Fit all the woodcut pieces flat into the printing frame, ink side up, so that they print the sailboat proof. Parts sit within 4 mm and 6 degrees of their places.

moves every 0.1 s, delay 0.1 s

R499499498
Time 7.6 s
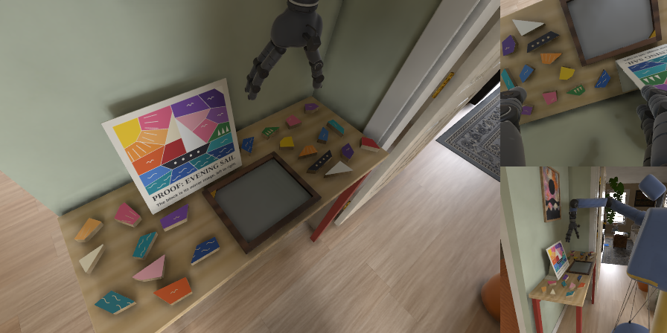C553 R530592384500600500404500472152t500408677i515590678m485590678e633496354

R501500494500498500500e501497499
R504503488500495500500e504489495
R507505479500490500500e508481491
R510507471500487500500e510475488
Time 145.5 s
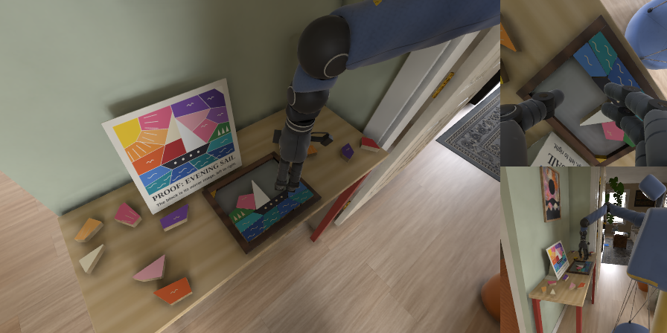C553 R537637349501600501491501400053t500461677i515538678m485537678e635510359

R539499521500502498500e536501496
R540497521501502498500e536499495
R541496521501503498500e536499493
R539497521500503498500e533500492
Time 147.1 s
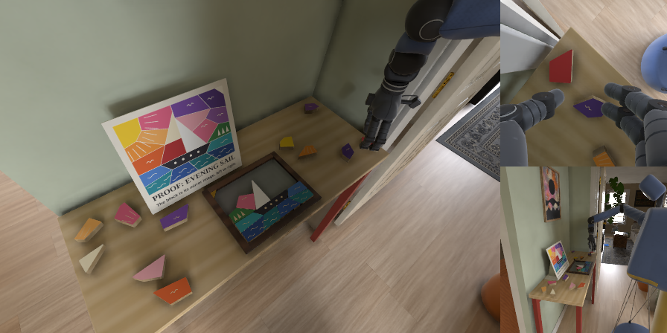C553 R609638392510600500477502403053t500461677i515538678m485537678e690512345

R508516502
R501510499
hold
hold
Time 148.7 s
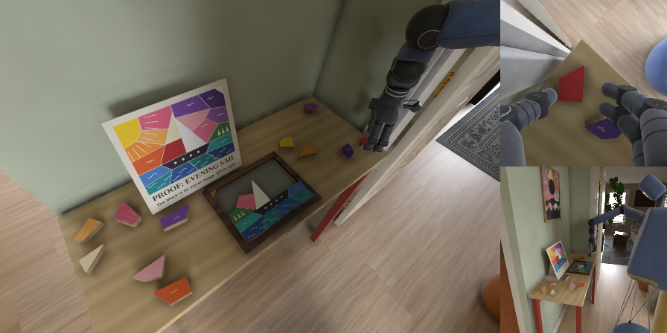C553 R613644394511599500476502403060t500450677i515533679m485532679e690515345

Rt500495500i500497500m500497500
Rt500495500i500497500m500497500
Ri500497500m500497500
Ri500497500m500497500
Ri500497500m500497500
Ri500495500m500495500
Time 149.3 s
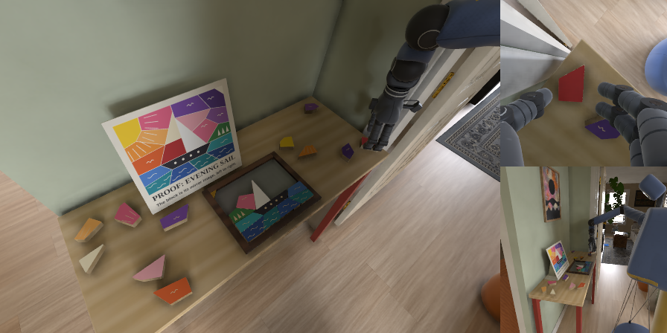C553 R613644394511599500476502403061t500444677i515528679m485527679e690515345

R501501500i500495499
R502504501i500495499m500495499
R502507500i500495499m500495499
R501508499
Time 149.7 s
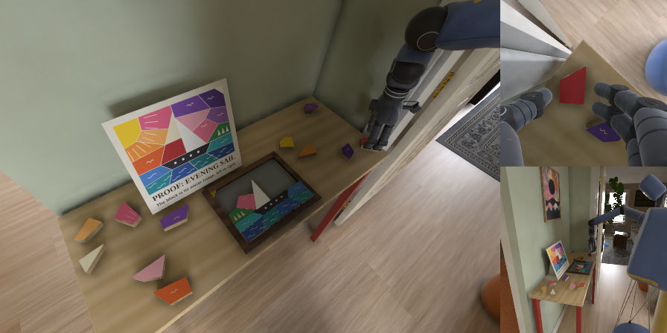C553 R614646395511599500476502403056t500444677i515522678m485522679e690516345

R499509499i500497500
R498509499501500500500
R498507498m500499500
R499506498
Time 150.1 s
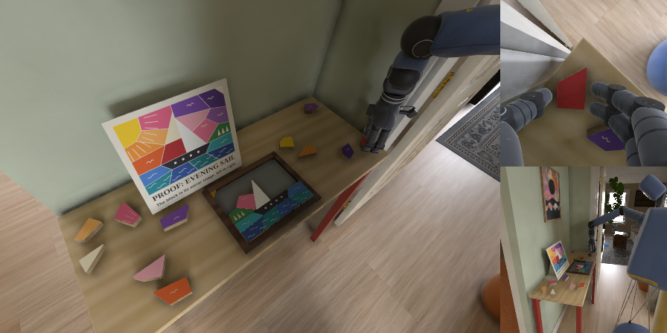C553 R614650395511599500476503403052t500444677i515519678m485519678e690518346

R499503498e498502501
hold
hold
hold
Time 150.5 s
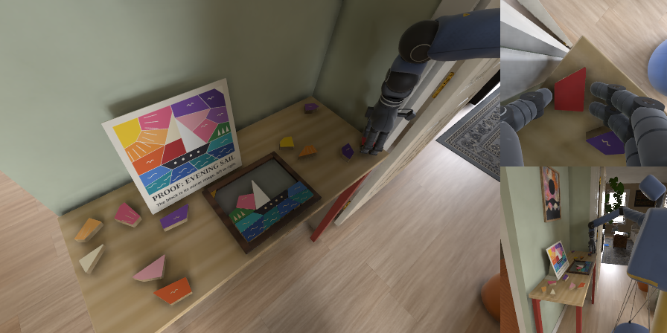C553 R614652395511599500476503403052t500444677i515519678m485519678e689519347

Rt500509500i500496500m500496500
hold
Rt500509500
Rt500508500
Rt500508500
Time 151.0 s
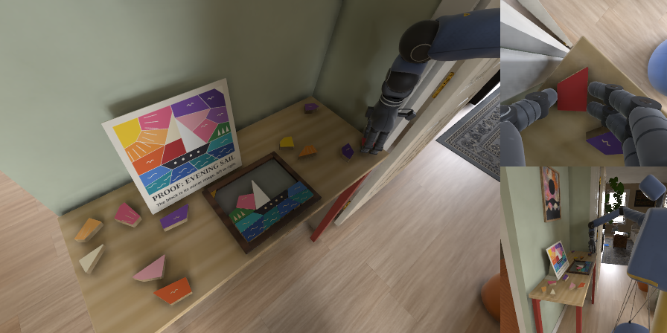C553 R614652395511599500476503403040t500452677i515515678m485515678e689519347

Rt500510499m500498500
Rt500510499i500498499m500496499
Ri500497498m500494498
Ri500495498
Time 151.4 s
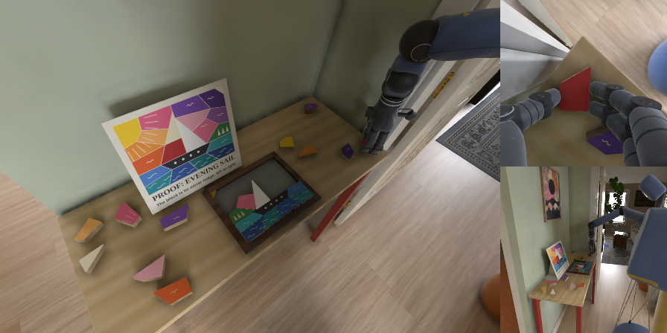C553 R614652395511599500476503403037t500457677i515517679m485517679e689519347

Ri500494498
hold
hold
R499490499
R497481499
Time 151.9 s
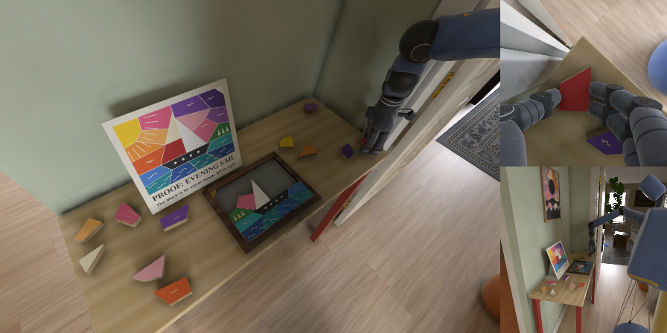C553 R614652395511599500476503403037t500457677i515516678m485517679e690519347

R490474494500497500500
R481474488500494500500
R470481481500491499500e483488505
R462489476500489499500e476491509
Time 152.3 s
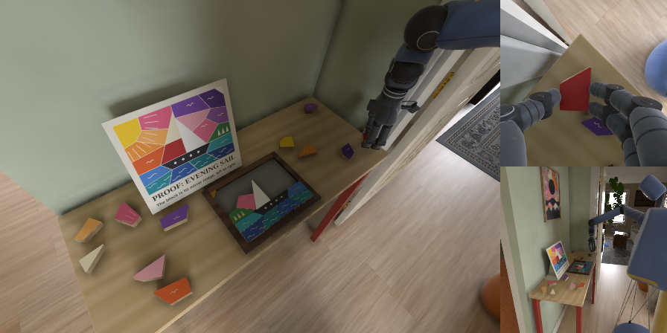C553 R610643392510599501480503402037t500457677i515516678m485517679e689514346

R458495474499488500500e474495511
R458497473499488500500e473497511
R459497472500488500500e472497510
R461496473500488500500e473497509
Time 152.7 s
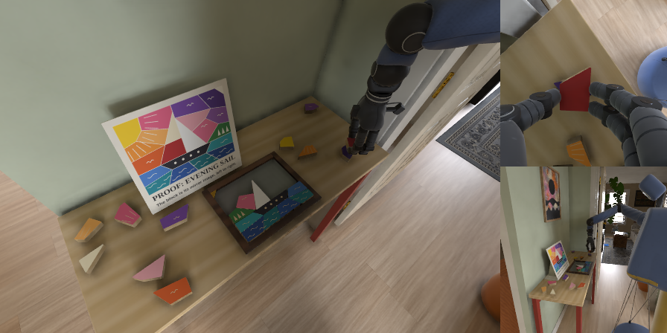C553 R592640381511599503498503400037t500457677i515516678m485517679e677510350

R463497475499488500500e473498509
R462499475499488500500e472499509
R460499475500488501500e469499509
R458498475500488501500e466499508
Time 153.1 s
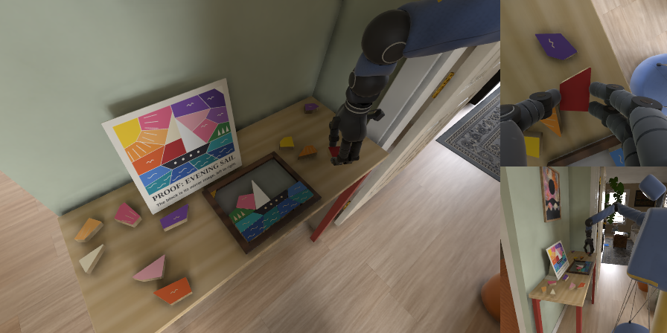C553 R576639370510599504517503401037t500457677i515516678m485517679e663508354

R459499475499489500500e464500507
R459500473499488500500e463501507
R461499474500488500500e465501506
R462500473500488500500e465501505
